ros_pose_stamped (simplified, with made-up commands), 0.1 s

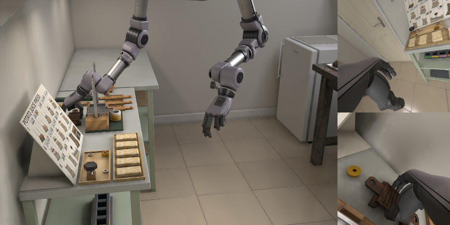R 364 -443 31, -11 -11 -99, 71 -70 0, 52, tips 14 14 124, 24 81 125, 5 81 125, -12 41 58, -27 38 53. L 291 310 132, 0 0 -100, -100 1 0, 60, tips 15 -9 125, 24 -84 125, 5 -84 125, -11 -40 66, -27 -37 60. Base. Camera 1467 1002 757, -73 -57 -37, -61 80 -2
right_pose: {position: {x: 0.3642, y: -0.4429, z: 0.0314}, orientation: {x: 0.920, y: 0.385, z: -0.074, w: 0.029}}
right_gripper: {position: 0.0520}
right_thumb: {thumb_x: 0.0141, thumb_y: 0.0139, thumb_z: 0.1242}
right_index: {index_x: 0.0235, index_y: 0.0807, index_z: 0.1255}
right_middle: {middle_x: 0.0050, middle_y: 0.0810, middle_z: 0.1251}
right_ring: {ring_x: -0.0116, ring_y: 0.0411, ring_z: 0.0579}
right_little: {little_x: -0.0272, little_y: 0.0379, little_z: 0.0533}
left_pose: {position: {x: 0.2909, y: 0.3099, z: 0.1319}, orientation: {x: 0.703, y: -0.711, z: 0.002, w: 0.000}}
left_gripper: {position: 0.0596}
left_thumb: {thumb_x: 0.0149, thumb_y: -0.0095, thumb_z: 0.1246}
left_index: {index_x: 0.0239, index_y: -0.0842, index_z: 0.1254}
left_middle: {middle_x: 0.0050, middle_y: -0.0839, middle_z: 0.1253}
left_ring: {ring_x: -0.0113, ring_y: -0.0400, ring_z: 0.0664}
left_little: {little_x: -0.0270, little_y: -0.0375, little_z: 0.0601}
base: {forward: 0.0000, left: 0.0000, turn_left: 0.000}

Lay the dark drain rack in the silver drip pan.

right_pose: {position: {x: 0.3642, y: -0.4429, z: 0.0394}, orientation: {x: 0.920, y: 0.385, z: -0.074, w: 0.029}}
right_gripper: {position: 0.0370}
right_thumb: {thumb_x: 0.0174, thumb_y: 0.0454, thumb_z: 0.1170}
right_index: {index_x: 0.0226, index_y: 0.0637, index_z: 0.1232}
right_middle: {middle_x: 0.0050, middle_y: 0.0648, middle_z: 0.1211}
right_ring: {ring_x: -0.0115, ring_y: 0.0414, ring_z: 0.0571}
right_little: {little_x: -0.0271, little_y: 0.0385, little_z: 0.0523}
left_pose: {position: {x: 0.2909, y: 0.3097, z: 0.1319}, orientation: {x: 0.703, y: -0.711, z: 0.002, w: 0.000}}
left_gripper: {position: 0.0591}
left_thumb: {thumb_x: 0.0150, thumb_y: -0.0095, thumb_z: 0.1247}
left_index: {index_x: 0.0238, index_y: -0.0839, index_z: 0.1247}
left_middle: {middle_x: 0.0050, middle_y: -0.0840, middle_z: 0.1245}
left_ring: {ring_x: -0.0113, ring_y: -0.0400, ring_z: 0.0670}
left_little: {little_x: -0.0271, little_y: -0.0377, little_z: 0.0604}
base: {forward: -0.0003, left: -0.0001, turn_left: 0.000}
